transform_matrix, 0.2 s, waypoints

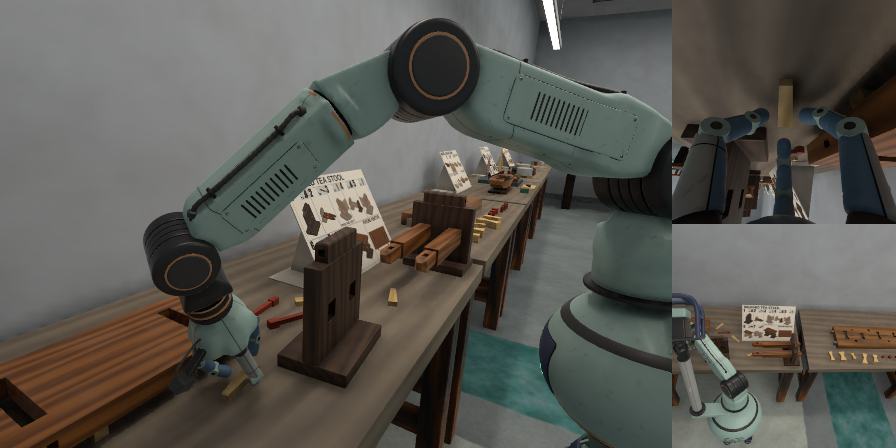R 471 318 31, 10 -46 -88, 94 -24 23, 40, tips 0 -28 147, 24 14 146, -24 14 147. Base. Camera 82 691 399, 51 -83 -25, -85 -53 4
matrix: 0.317 0.943 0.102 0.471 0.856 -0.239 -0.458 0.318 -0.408 0.233 -0.883 0.031; gripper: 0.040; thumb: 0.000 -0.028 0.147; index: 0.024 0.014 0.146; middle: -0.024 0.014 0.147
base: 0.000 0.000 0.000

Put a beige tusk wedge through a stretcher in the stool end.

matrix: 0.318 0.942 0.104 0.472 0.857 -0.239 -0.456 0.318 -0.405 0.234 -0.884 0.021; index: 0.025 0.015 0.147
